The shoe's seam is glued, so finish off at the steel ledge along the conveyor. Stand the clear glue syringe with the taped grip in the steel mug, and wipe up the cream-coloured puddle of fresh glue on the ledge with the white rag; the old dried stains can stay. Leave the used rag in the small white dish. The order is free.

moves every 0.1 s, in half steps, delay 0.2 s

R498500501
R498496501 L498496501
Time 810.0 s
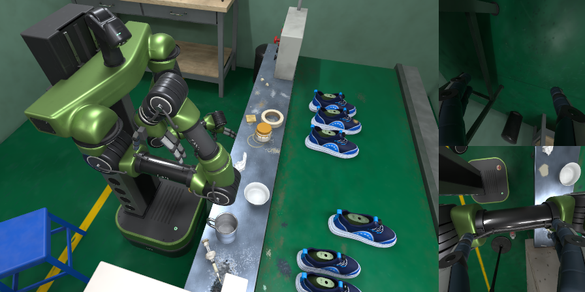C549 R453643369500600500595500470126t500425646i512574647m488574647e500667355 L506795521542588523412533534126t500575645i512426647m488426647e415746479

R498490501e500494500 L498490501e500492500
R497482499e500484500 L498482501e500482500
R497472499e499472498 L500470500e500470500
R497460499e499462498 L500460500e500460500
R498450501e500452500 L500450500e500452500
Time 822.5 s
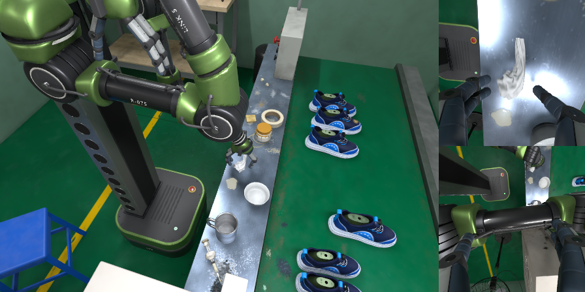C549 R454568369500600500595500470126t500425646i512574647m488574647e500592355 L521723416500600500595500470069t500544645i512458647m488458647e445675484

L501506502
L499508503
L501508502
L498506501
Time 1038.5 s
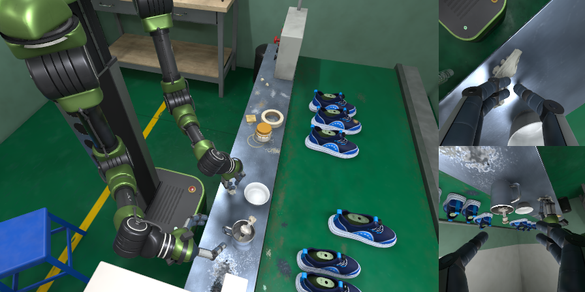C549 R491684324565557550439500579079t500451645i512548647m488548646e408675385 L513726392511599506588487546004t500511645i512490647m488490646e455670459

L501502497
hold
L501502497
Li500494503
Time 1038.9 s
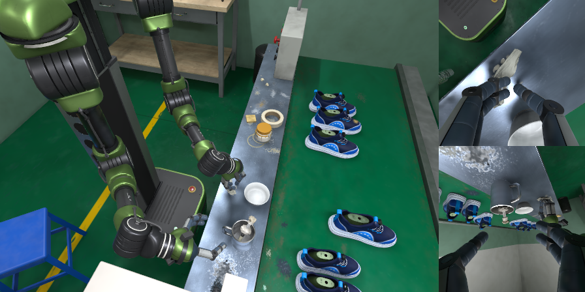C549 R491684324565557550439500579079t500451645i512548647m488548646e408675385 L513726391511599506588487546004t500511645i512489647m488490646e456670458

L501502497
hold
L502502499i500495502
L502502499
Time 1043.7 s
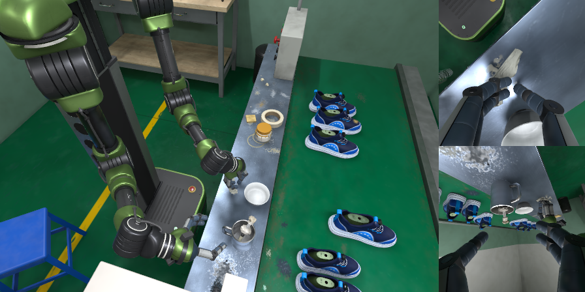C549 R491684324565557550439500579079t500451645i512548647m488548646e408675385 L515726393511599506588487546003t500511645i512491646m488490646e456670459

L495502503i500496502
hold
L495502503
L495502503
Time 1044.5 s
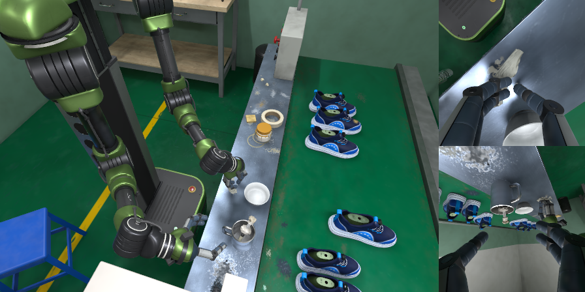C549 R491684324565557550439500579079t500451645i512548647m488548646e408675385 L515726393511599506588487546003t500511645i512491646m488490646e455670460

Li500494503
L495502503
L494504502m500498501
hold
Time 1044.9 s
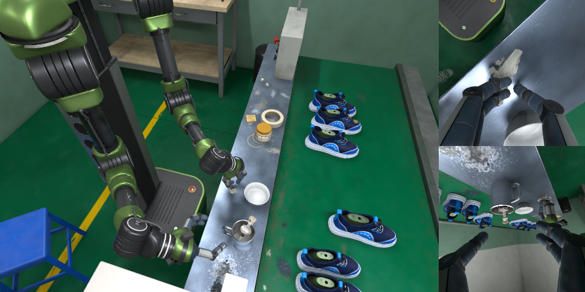C549 R491684324565557550439500579079t500451645i512548647m488548646e408675385 L514726393511599505588487546003t500511645i512491646m488491647e455670460

L494502502i500493502
hold
L494502502
L496504501m500497500
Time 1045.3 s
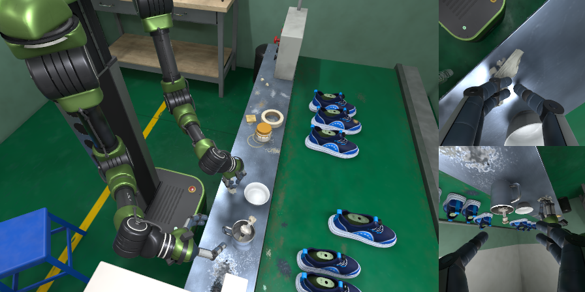C549 R491684324565557550439500579079t500451645i512548647m488548646e408675385 L514726393511599506588487546003t500511645i512491646m488491647e455670460

L496504501
L496502501
L494502499i500493503
hold
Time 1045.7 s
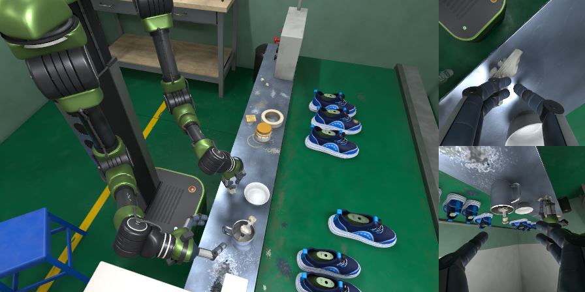C549 R491684324565557550439500579079t500451645i512548647m488548646e408675385 L513726393511599506588487546004t500511645i512491646m488489646e455670460

L496502498m500499501
hold
L496502498i500493503m500500501
hold
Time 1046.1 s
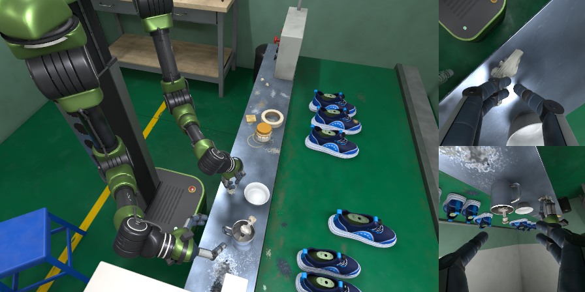C549 R491684324565557550439500579079t500451645i512548647m488548646e408675385 L513726392511599506588487546004t500511645i512490646m488489647e455670460

hold
L498502497
hold
hold
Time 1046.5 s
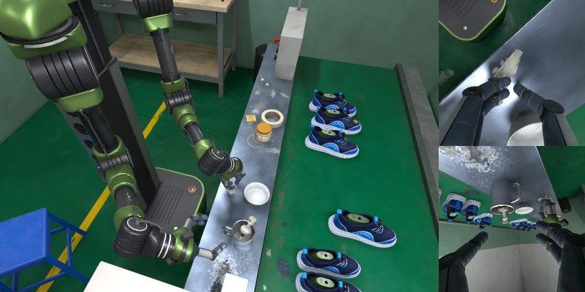C549 R491684324565557550439500579079t500451645i512548647m488548646e408675385 L513726392511599506588487546004t500511645i512490647m488490647e455670459

L499502498
L499502498
L498502497
hold
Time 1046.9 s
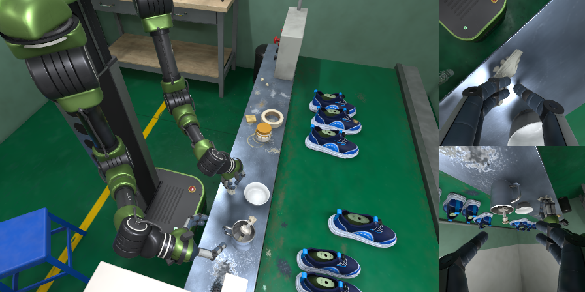C549 R491684324565557550439500579079t500451645i512548647m488548646e408675385 L513726392511599506588487546004t500511645i512490647m488490647e455670459

L499502496m500500499
Li500494502
L501500497
hold
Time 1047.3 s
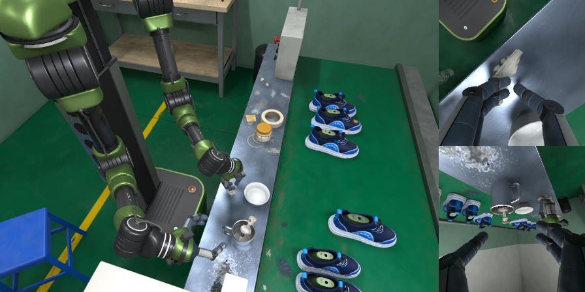C549 R491684324565557550439500579079t500451645i512548647m488548646e408675385 L513726391511599506588487546004t500511645i512490647m488490647e455670458

L502500499
L502502499
L502502499
L502502499
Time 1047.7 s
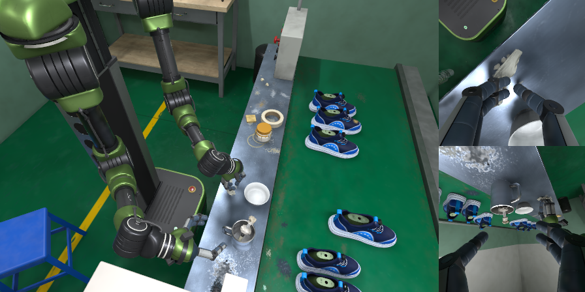C549 R491684324565557550439500579079t500451645i512548647m488548646e408675385 L513726391511599506588487546005t500511645i512489647m488490646e456670458

L502500499i500496501
L502500499
L502502499i500497501
L502502499
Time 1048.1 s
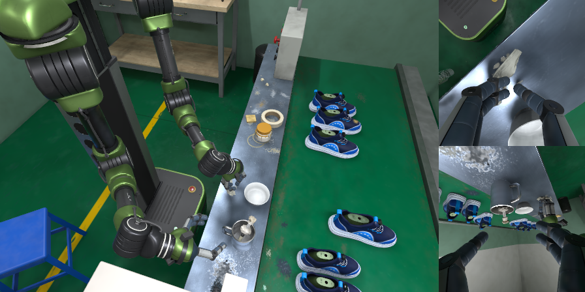C549 R491684324565557550439500579079t500451645i512548647m488548646e408675385 L513726391511599506588488546005t500511645i512488647m488490646e456669458

L502500499i500498501
L503500501i500499501
L503502501
L503502501
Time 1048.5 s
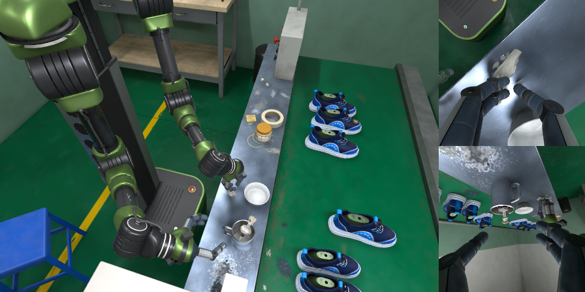C549 R491684324565557550439500579079t500451645i512548647m488548646e408675385 L514726390511599506588488546005t500511645i512488647m488490646e456669457

Li500500501
L501500502i500500501
Li500500501
Li500500501
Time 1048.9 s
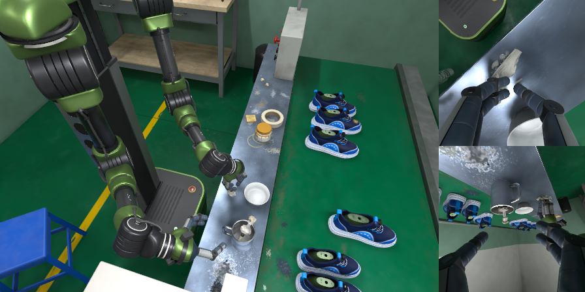C549 R491684324565557550439500579079t500451645i512548647m488548646e408675385 L514726390511599506588488546005t500511645i512489647m488490646e456669457

hold
hold
L499502503i500501500
L495502503500506500500
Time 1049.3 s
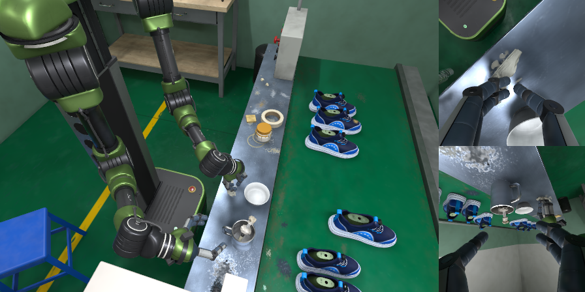C549 R491684324565557550439500579079t500451645i512548647m488548646e408675385 L514726390511599506588488546004t500511645i512489648m488490646e456669457

L492502506500514500500
L487502506500518500500
L486502507500520500500i500499500
L485502506500522500500i500498500
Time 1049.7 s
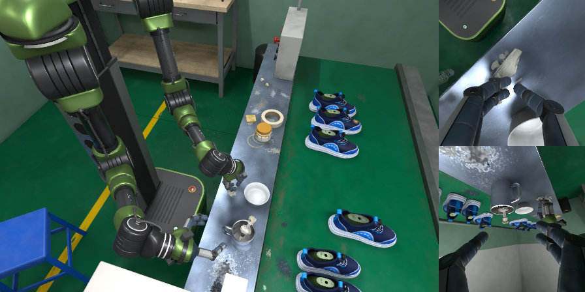C549 R491684323565557550439500579079t500451645i512548647m488548646e408675385 L514726390511599505590488543003t500511645i512491647m488490646e455670459

L485502506500522500500i500497500
L486502505500522500500
L486502505500522500500i500496501m500500501
L486502507500522500500
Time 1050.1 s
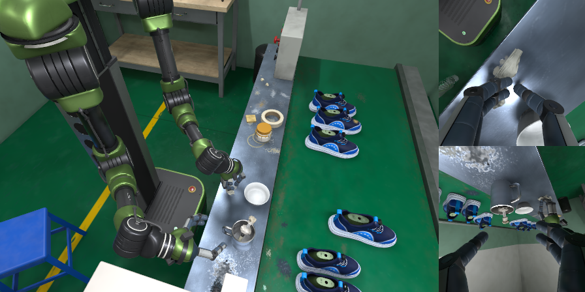C549 R491684324565557550439500579079t500451645i512548647m488548646e408675385 L512726391512599504594488532003t500511645i512492646m488490646e453671462

L486502507500522500500
L486502507500522500500i500496502
L486504507500520500500m500498501
Lm500497501
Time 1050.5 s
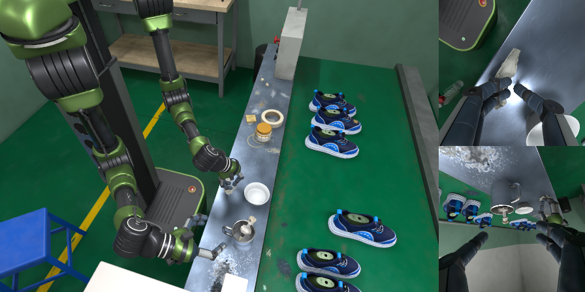C549 R491684324565557550439500579079t500451645i512548647m488548646e408675385 L509726391512599503597488520002t500511645i512491646m488492646e452672466

hold
L498502504i500495502
Lm500496502
L499502506i500494503
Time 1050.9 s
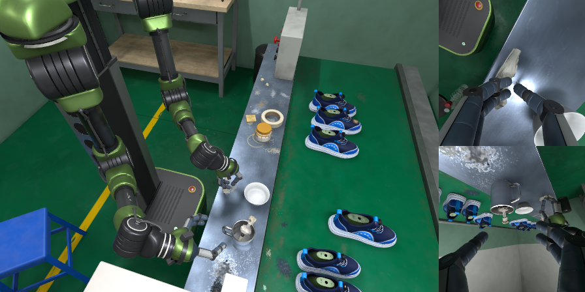C549 R491684324565557550439500579079t500451645i512548647m488548646e408675385 L508726392512599502598487514002t500511645i512492646m488492646e451673468

Lm500496502
L499504506m500496502
L499504506i500494502m500496501
L499504506
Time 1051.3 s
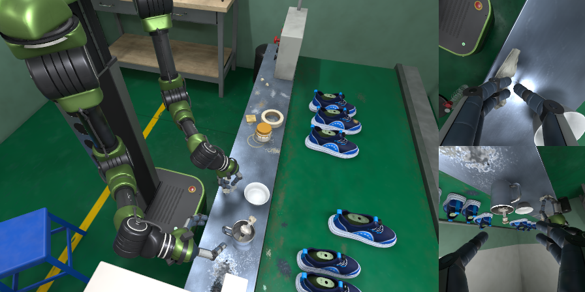C549 R491684323565557550439500579079t500451645i512548647m488548646e408675385 L509726392512599502598487514003t500511645i512491646m488491647e451673468

L499502506500500500500m500496501
L497502507
hold
L497502507i500495502
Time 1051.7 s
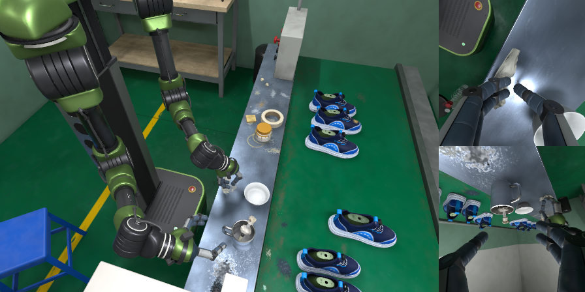C549 R491684323565557550439500579079t500451645i512548647m488548646e408675385 L509726392512599502598487514004t500511645i512490646m488490647e450673468

hold
L499502506
L499502506m500498501
hold
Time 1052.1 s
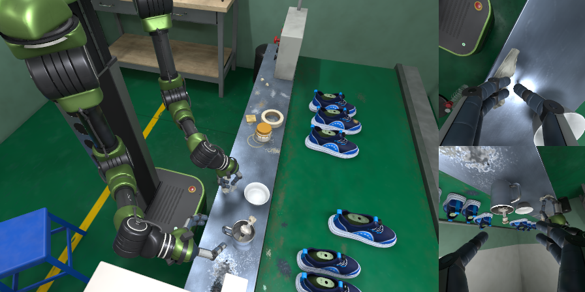C549 R491684324565557550439500579079t500451645i512548647m488548646e408675385 L508726393512599502598487514005t500511645i512489647m488489647e450673469

L499502506i500496502m500499501
L497502507
hold
Li500497502
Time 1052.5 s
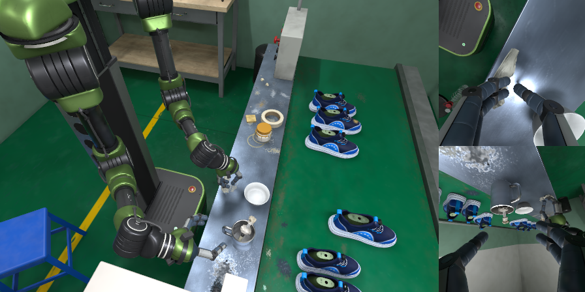C549 R491684323565557550439500579079t500451645i512548647m488548646e408675385 L508726393512599502598487514005t500511645i512489647m488489647e450673469

Lm500499500
L497502507m500500499
Li500497501m500501500
Lm500501500
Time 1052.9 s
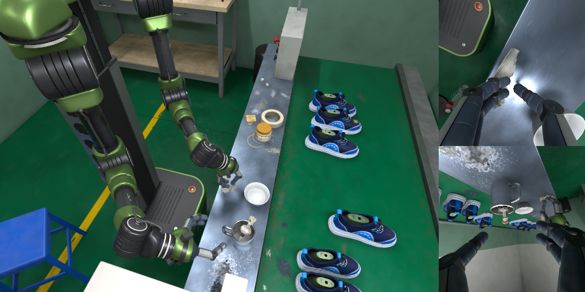C549 R491684324565557550439500579079t500451645i512548647m488548646e408675385 L508726393512599502598488514005t500511645i512489647m488489647e450673469

L496502505i500497501m500501500
hold
hold
L497502502
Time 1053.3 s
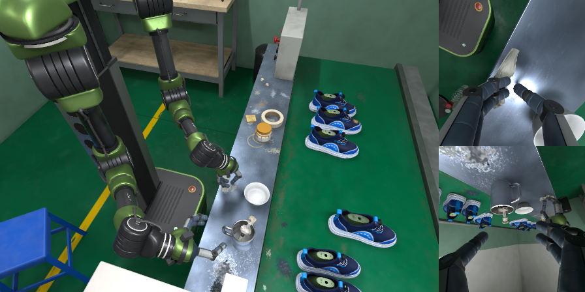C549 R491684324565557550439500579079t500451645i512548647m488548646e408675385 L508726393512599502598488514004t500511645i512490647m488489647e450673469

L497502502i500497501
hold
L495502503
hold
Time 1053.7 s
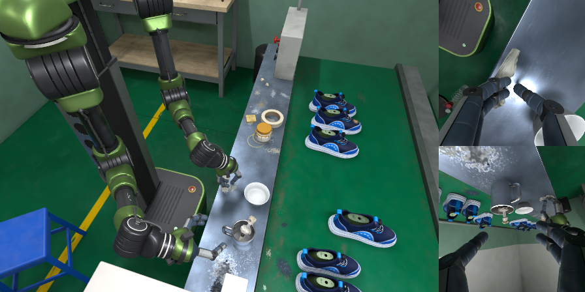C549 R491684324565557550439500579079t500451645i512548647m488548646e408675385 L508726393512599502598487514004t500511645i512490647m488490647e450673469

hold
L497502502
L496504501
hold
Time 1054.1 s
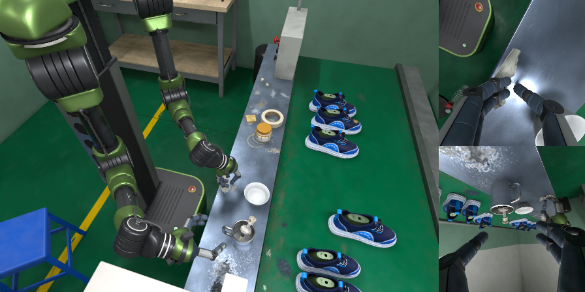C549 R491684324565557550439500579079t500451645i512548647m488548646e408675385 L507726394512599502598487514004t500511645i512491646m488490647e450673470

L496502501
Li500495502
hold
L497502499i500494502m500498500
